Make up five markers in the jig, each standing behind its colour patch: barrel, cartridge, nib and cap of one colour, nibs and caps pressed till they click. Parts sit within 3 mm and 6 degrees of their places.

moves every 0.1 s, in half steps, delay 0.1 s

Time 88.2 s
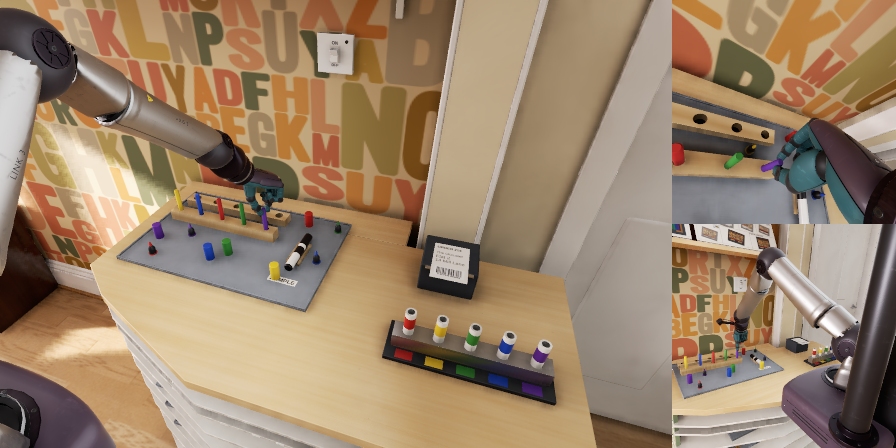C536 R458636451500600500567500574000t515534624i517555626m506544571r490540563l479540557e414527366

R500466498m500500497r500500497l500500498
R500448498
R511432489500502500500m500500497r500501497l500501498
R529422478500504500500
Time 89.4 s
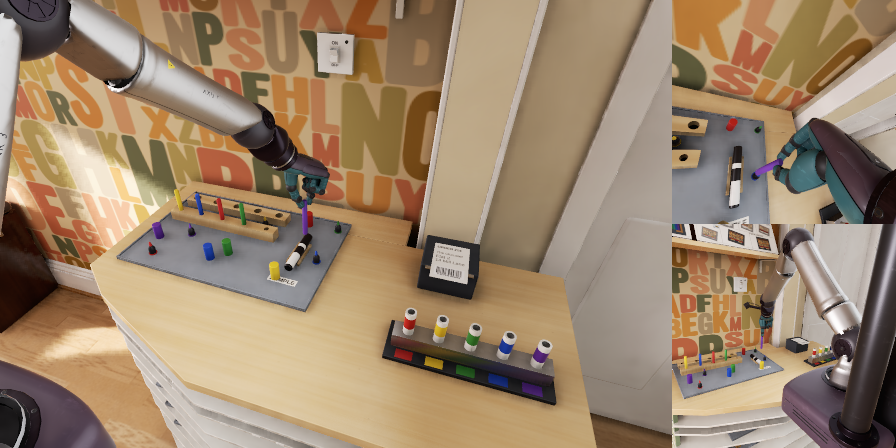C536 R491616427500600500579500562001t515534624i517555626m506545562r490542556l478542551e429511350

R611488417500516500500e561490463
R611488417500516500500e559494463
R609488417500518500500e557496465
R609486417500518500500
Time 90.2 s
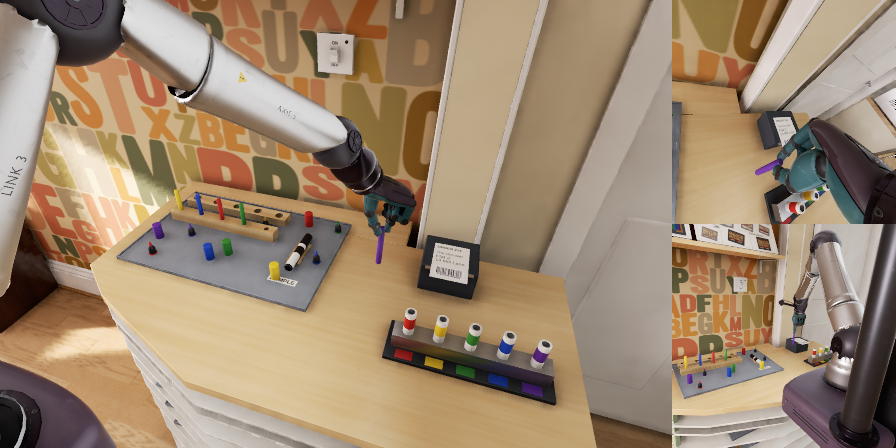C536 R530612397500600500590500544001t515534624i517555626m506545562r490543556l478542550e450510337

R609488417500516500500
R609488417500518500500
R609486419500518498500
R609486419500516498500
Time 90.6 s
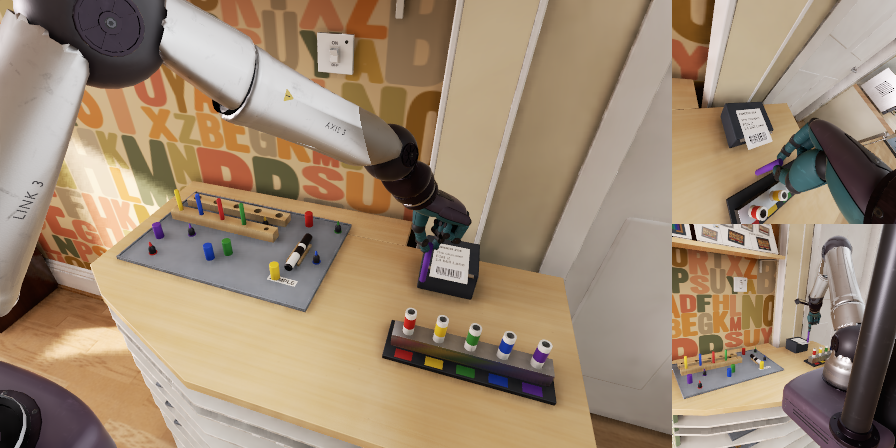C536 R547610385500600500593500536001t515534624i517555626m506545562r490543556l478542550e458512332

R607488417500516500500
R607488417500516500500
R607486417500518500500
R609486417500518498500
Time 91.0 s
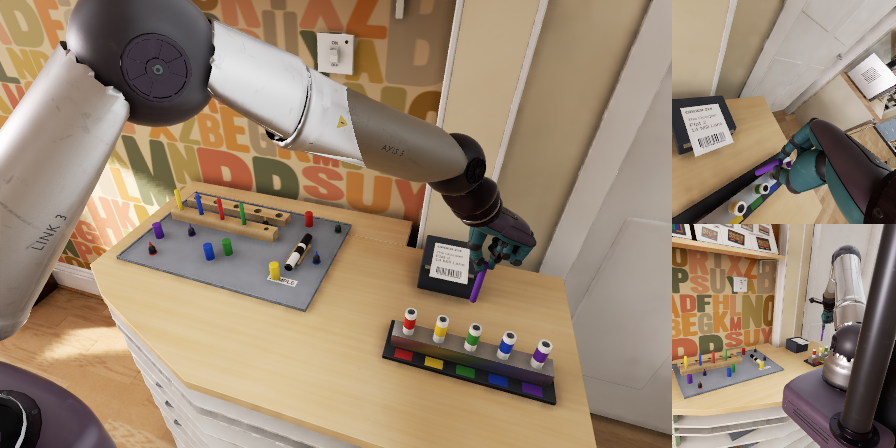C536 R570608368500600500597500525001t515534624i517555626m506545562r490543556l478542550e470519324

R603488422500516498500
R590494431500514498500
R569502446500510498500t502510497
R547510462500508498500
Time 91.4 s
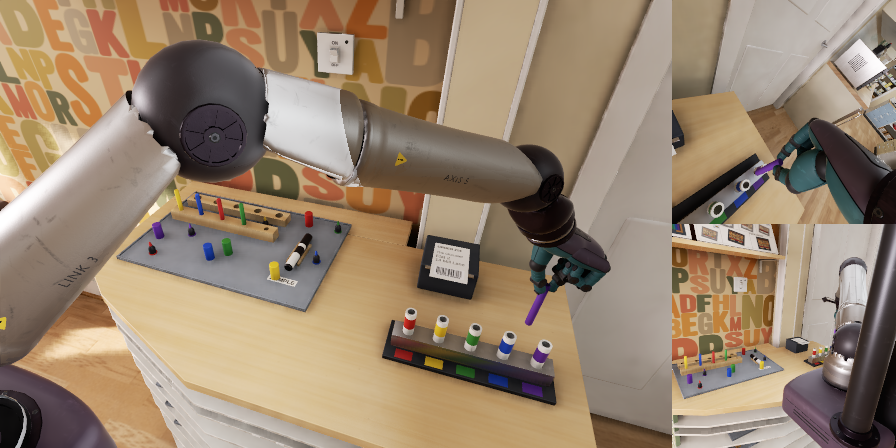C536 R587607355500600500599500516001t515534624i517555626m506545562r490543556l478542550e480528320

R527516477
R512516487
R505510495
hold
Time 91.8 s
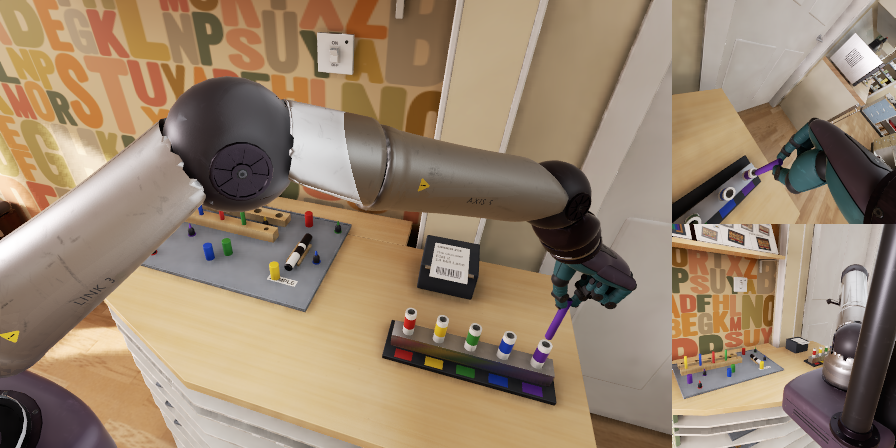C536 R591610352501600500599499514001t516534624i517555626m506545562r490543556l478542550e482532319

hold
R496498499
hold
hold
hold
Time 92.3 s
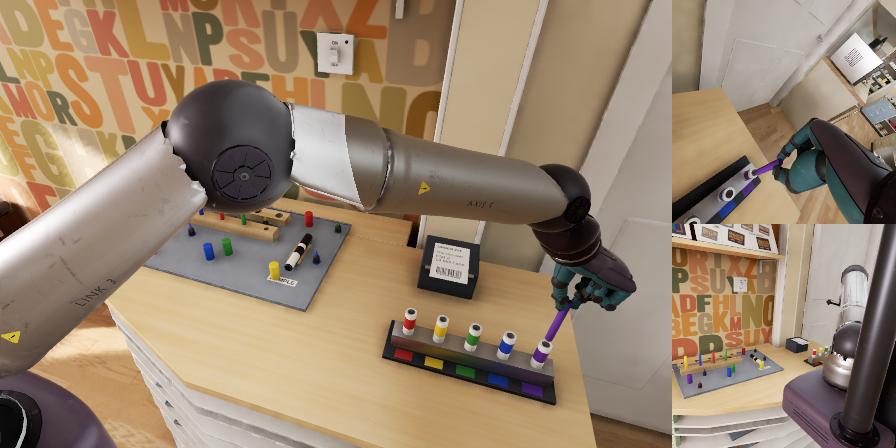C536 R590610352501600500599499514001t516534624i517555626m506545562r490543556l478542550e483532319

R496502498503500494500
R496504498505500493500
R496508498
R498510498
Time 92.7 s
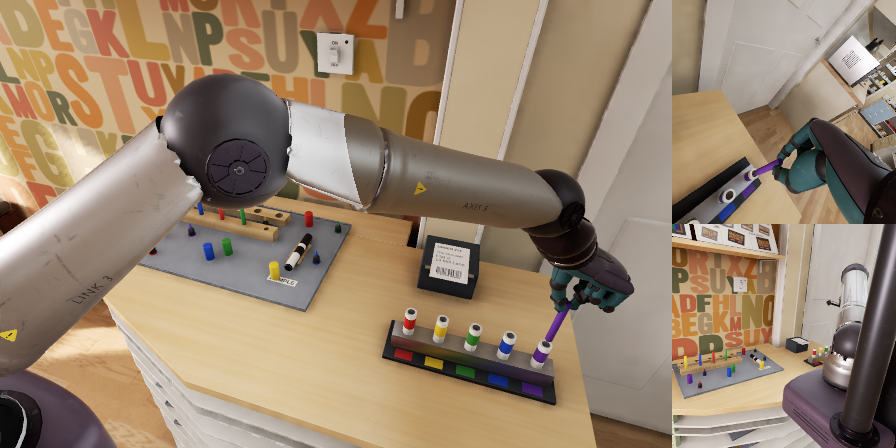C536 R590611352504600502599496514001t516534624i517555626m506545562r490543556l478542550e482531319

R498510498
R498510498
R496508498
R496506498
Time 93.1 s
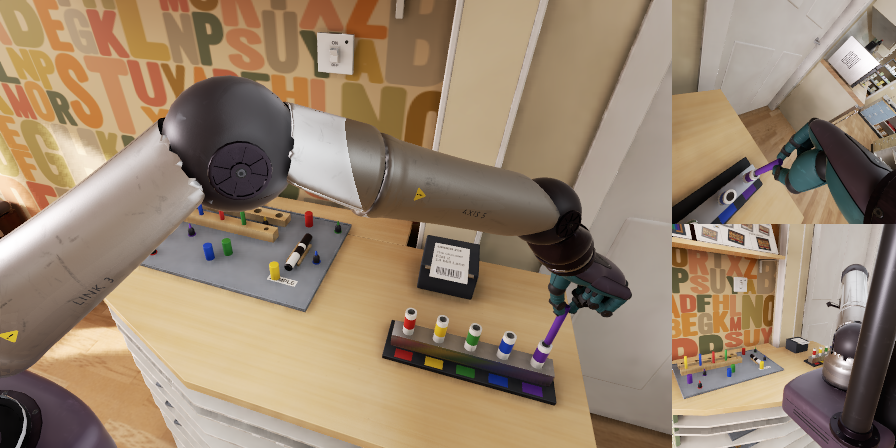C536 R591613352504600502599496514001t516534624i517555626m506545562r490543556l478542550e482531319

R498506500
R498506500
R498506500
R498506498
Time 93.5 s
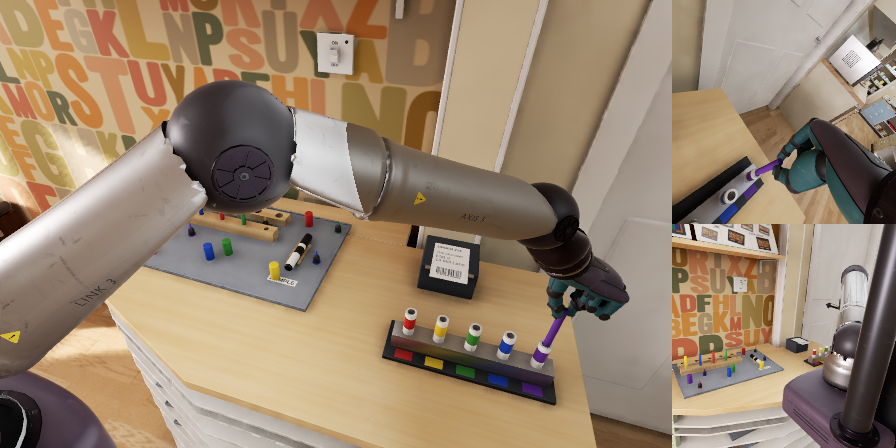C536 R591615352504600502599496514001t516534624i517555626m506545562r490543556l478542550e483532319

R496508498
R498508498
hold
hold
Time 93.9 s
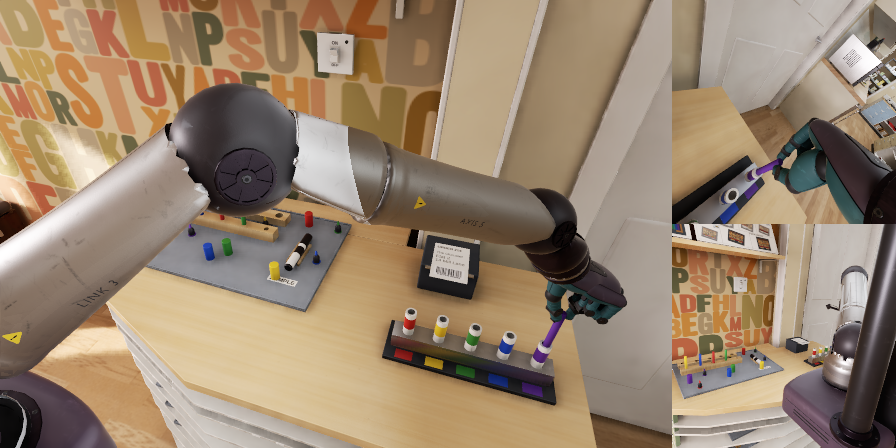C536 R591616352504600502599496514001t516534624i517555626m506545562r490543556l478542550e483533319

hold
R496496499
hold
R496508499
R498526498
R498550498
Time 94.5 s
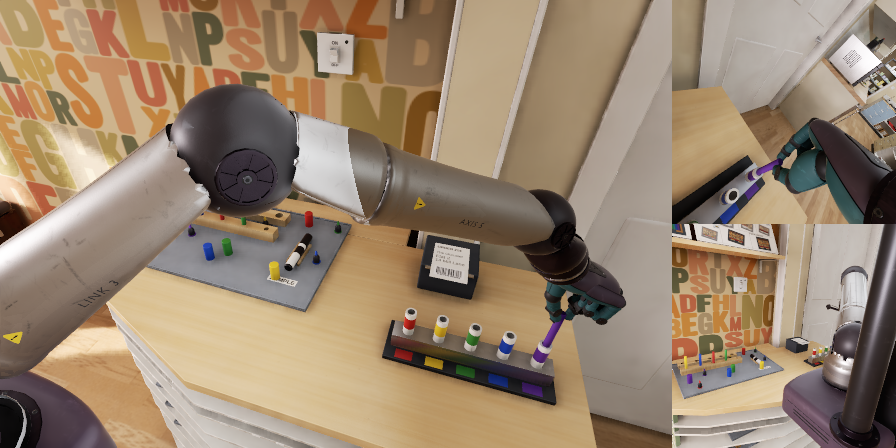C536 R590617352504600502599496514001t516534624i517555626m506545562r490543556l478542550e483533319

R498566500
R496566499
R496552499
R498534498
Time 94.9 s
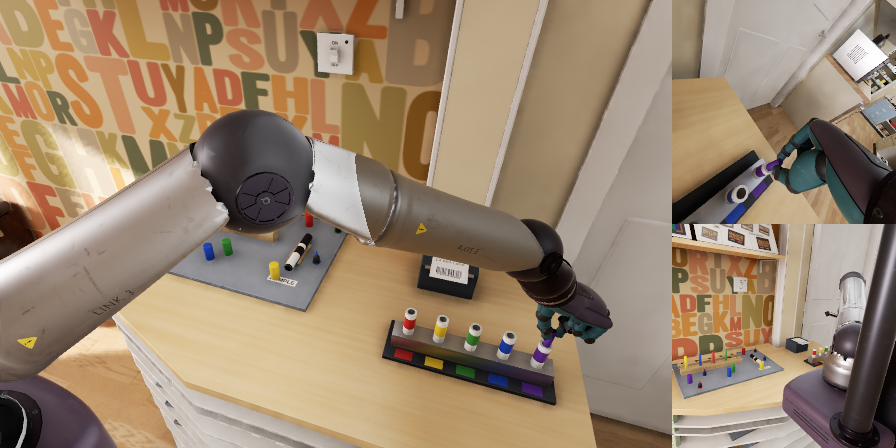C536 R590630352504600502599496514001t516534624i517555626m506545562r490543556l478542550e486539321

R498520500
R498510500
hold
hold
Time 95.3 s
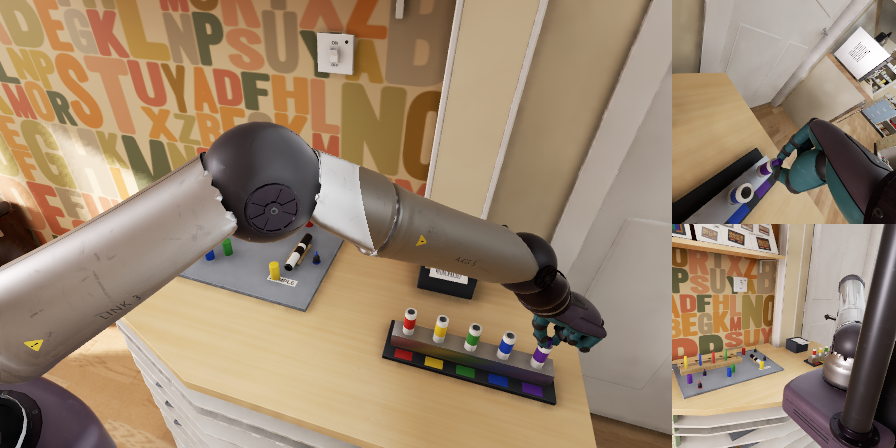C536 R591633352504600502599496514001t516534624i517555626m506545562r490543556l478542550e486541321

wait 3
R496498499
R494498499
hold
hold
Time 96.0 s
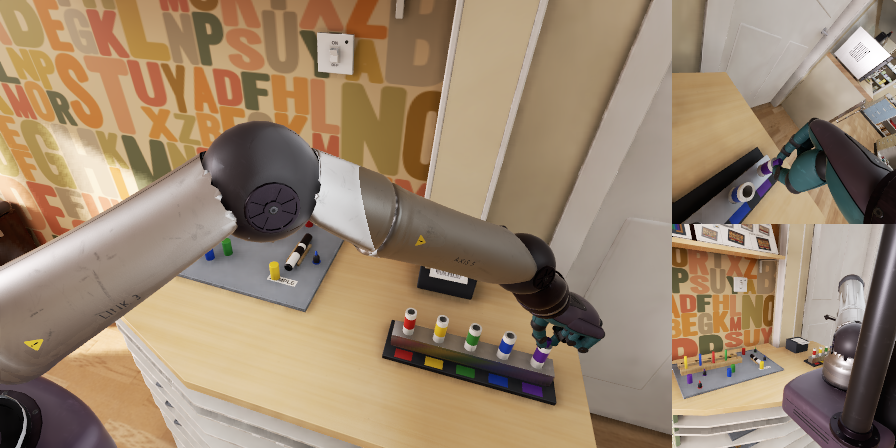C536 R590633352504600502599496514001t516534624i517555626m506545562r490543556l478542550e486541321

hold
R498494500t501507498i501491497
R498488500t500502499i500497499
R496472499t500499500i500501500
R492458503t500497500i500503500
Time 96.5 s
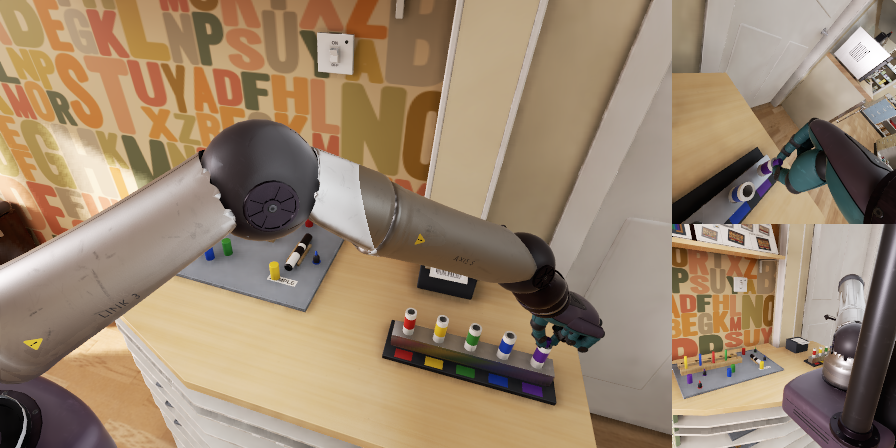C536 R590632352504600502599496514002t516533624i516555626m506545562r490543556l478542550e486540321

R470450516500496500500t500496500i500505500
R443452533500490500500t500488500i499515499m500499505r500500503l501498504
R415466552500484500500t500492500i499512499r500499504l500499503
R395482561498482502500t499497501i499507500m500499508r500498507l501498506
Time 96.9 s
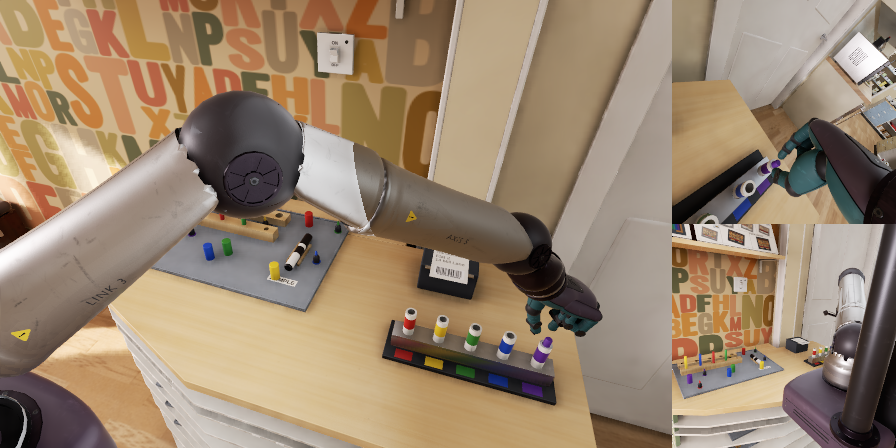C536 R584624356504600502598495518014t516525624i516566625m506544565r490542558l478541552e480530322

R386494568498480502500t499501500m500500506r500499504l500499503
R384498570500480502500m500500503r500500504
R384500570500480500500m500500502r500500502l500500502
R384500570500480500500m500500502r500500502
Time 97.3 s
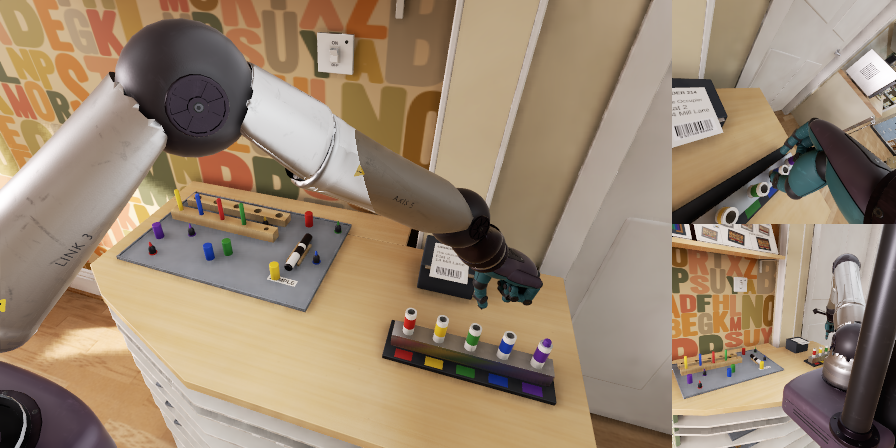C536 R565623369504600502595496530017t515524624i515570626m506543571r490541563l478539556e470520328

R384500570500480500500r500500502
R384500568500480502500m500500502l500500502
R384500570500480502500r500499501
R384500570498480502500l501500501
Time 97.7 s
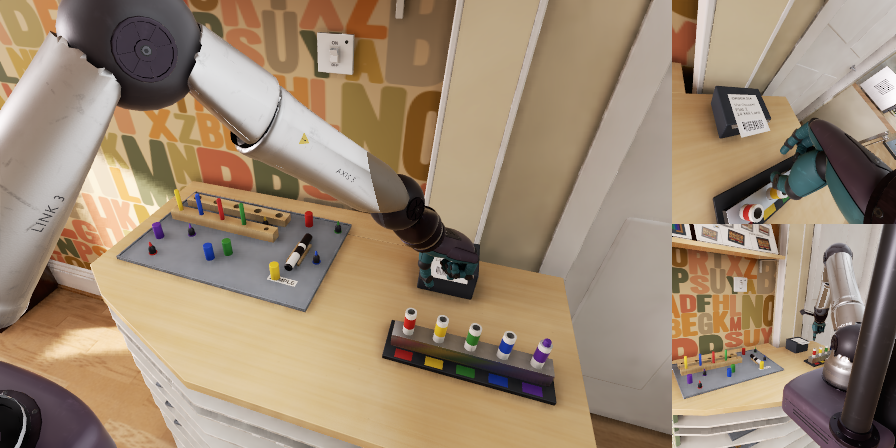C536 R547623380503600502592496540017t515524624i515569626m506543573r490541565l478539558e462515332

R386500570498480500500
R386500570500480502500
R386500568500480502500
R384500568500478502500
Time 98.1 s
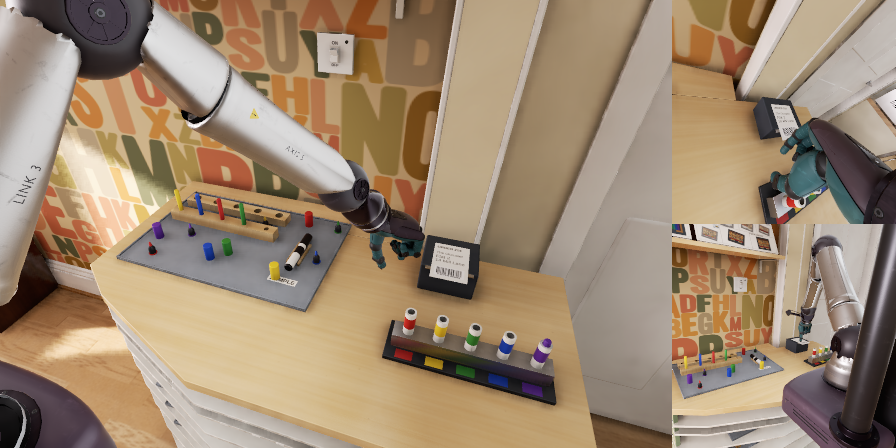C536 R526623394503600502586497551017t515524624i515569626m506543574r490540566l479540559e451512339

R384500570500478500500
R386500570500480500500
R386500570500480500500
R386500570498480502500
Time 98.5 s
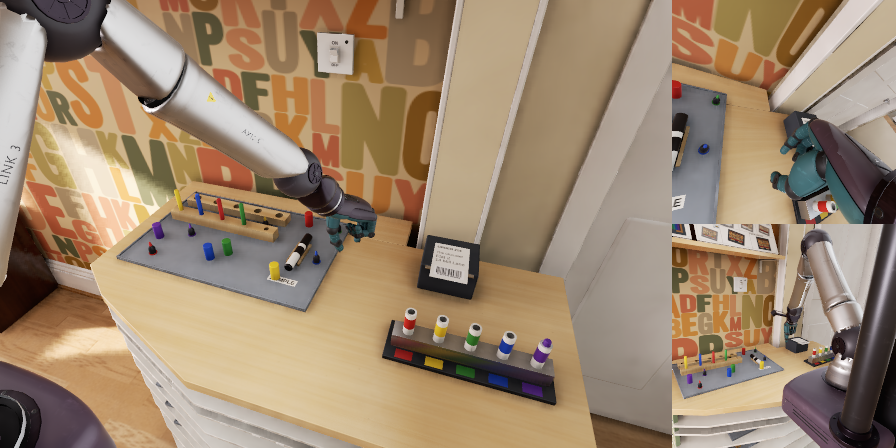C536 R504624408502600502578497563017t515524624i515569626m506543574r490540566l479540559e436510346

R386500568498480502500
R386500568500480502500
R386502568500480500500
R386502570500480500500e449510522
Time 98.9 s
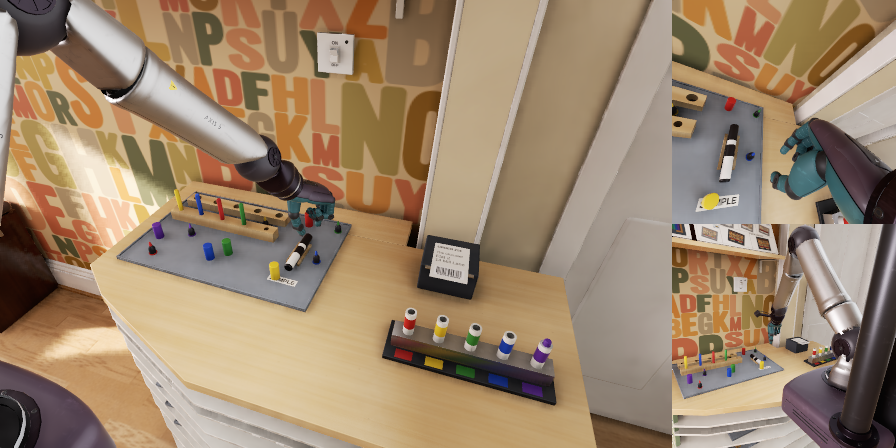C536 R486624420501600501570498571017t515524624i515569626m506543574r490540566l479540559e428510349

R386500570500480500500e453512520
R386498570500480502500e455512518
R386500568500480502500e455516522
R386500568500478500500
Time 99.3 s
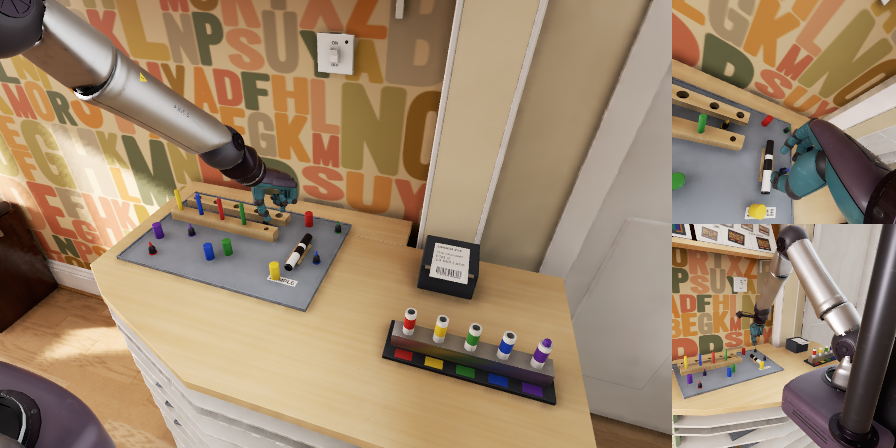C536 R465624433501600501561498579017t515524624i515569626m506543574r490540566l479540559e419512353

R386502568500480500500
R386500568500480500500
R388500568500480502500
R388500568500480502500
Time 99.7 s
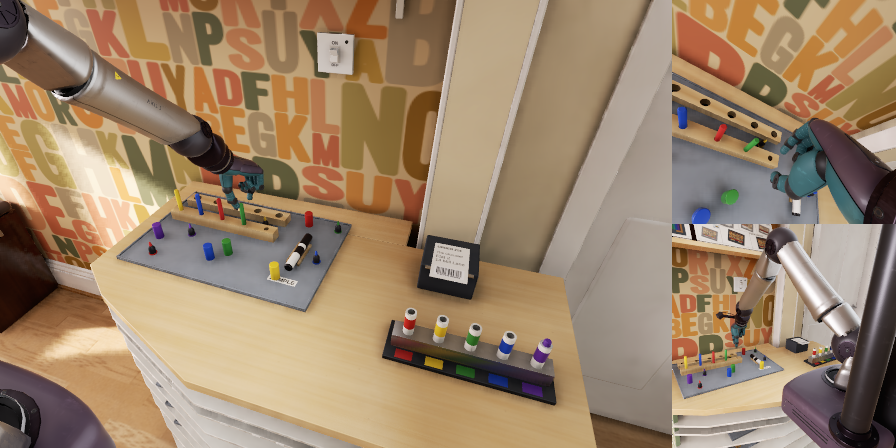C536 R445625446501600501550499586017t515524624i515569626m506543574r490540566l479540559e410515357

R388500568500480502500
R388500568500480500500
R399502562500482500500
R415508552500484500500
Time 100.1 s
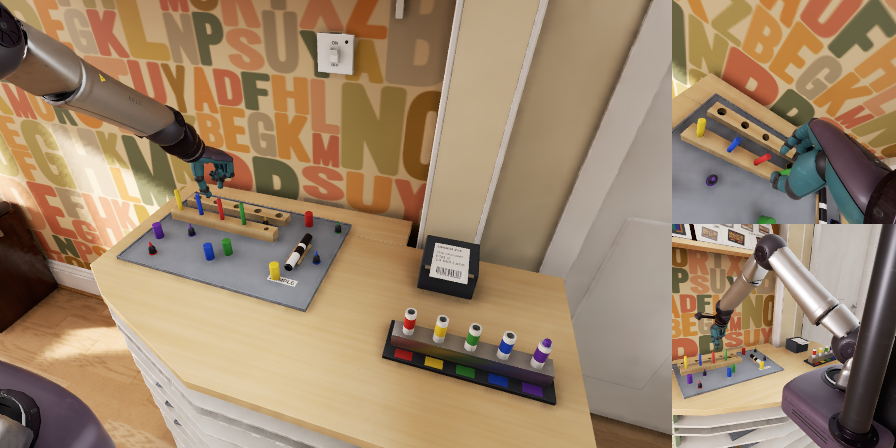C536 R425625459500600500539500592017t515524624i515569626m506543574r490540566l479540559e405521362

R439514537502488502500
R461518523502492502500
R481518510
R492514503
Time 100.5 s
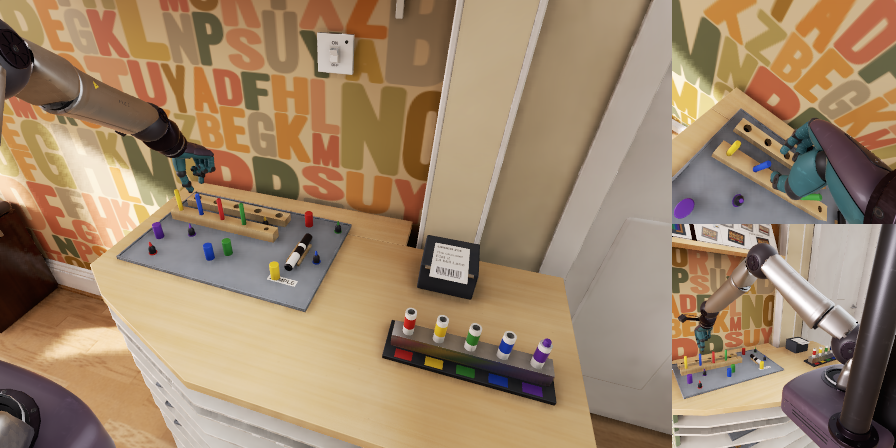C536 R412628468500600500531500595017t515524624i515569626m506543574r490540566l479540559e402528366

R498508500
R502502498
hold
hold
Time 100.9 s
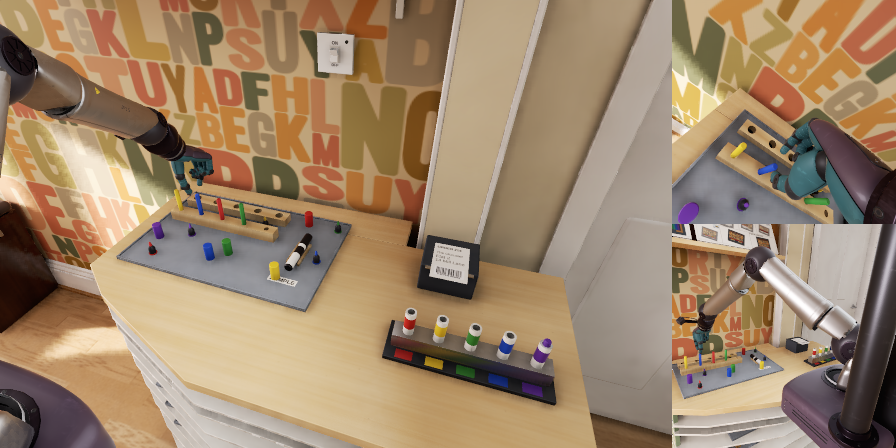C536 R411629468499600500531500595017t515524624i515569626m506543574r490540566l479540559e401529367

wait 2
R504498497
hold
R504498497
hold
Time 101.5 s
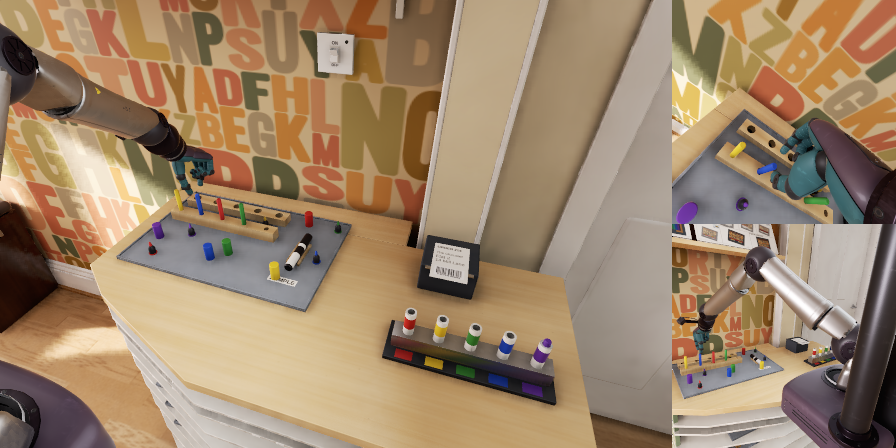C536 R412630468499600500531500595017t515524624i515569626m506543574r490540566l479540559e402529367

hold
R501508496
R501518496
R502528496
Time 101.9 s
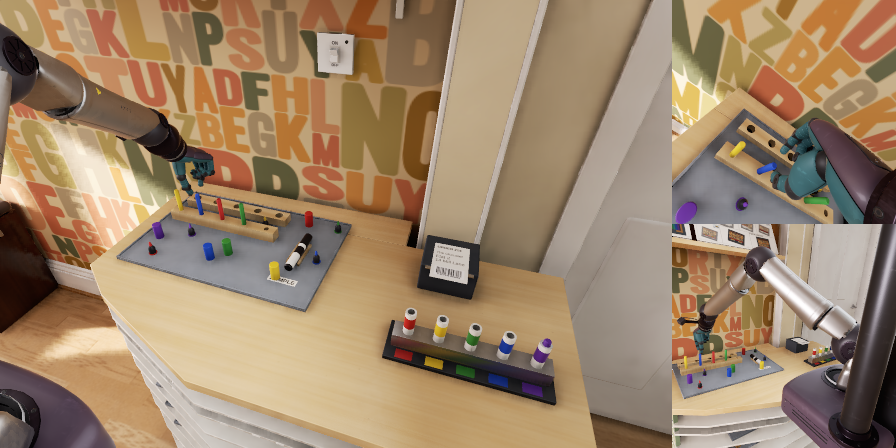C536 R412630468499600500531500595017t515524624i515569626m506543574r490540566l479540559e402529367

R502528496
R502522498
R500514498
hold
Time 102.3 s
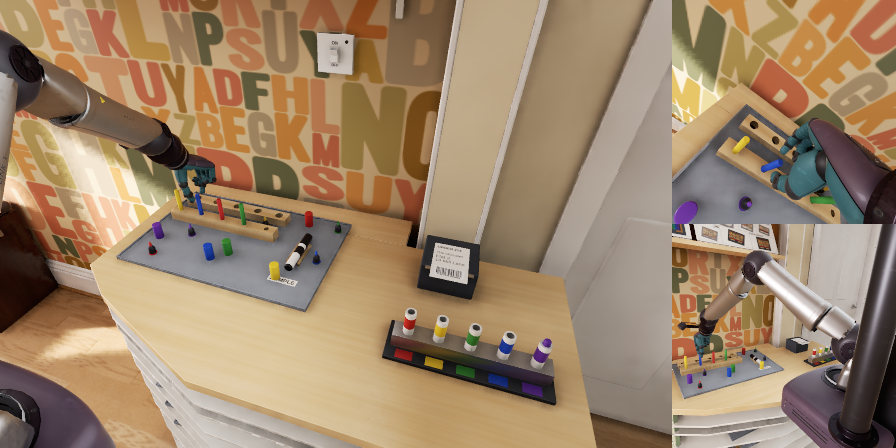C536 R412636468499600500531500595017t515524624i515569626m506543574r490540566l479540559e401532369

hold
hold
Rt500504501i500494500
hold
Rt500505500i500494500
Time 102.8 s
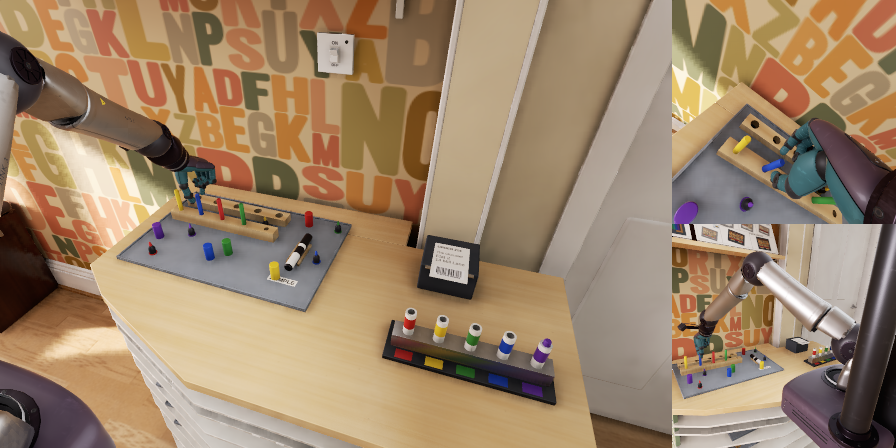C536 R412636468499600500531500595012t515527625i515565626m506543574r490540566l479540559e401532369

Rt500506500i500493500
Rt500506500i500494500
Rt500505500i501493500
Rt500506500i501493500
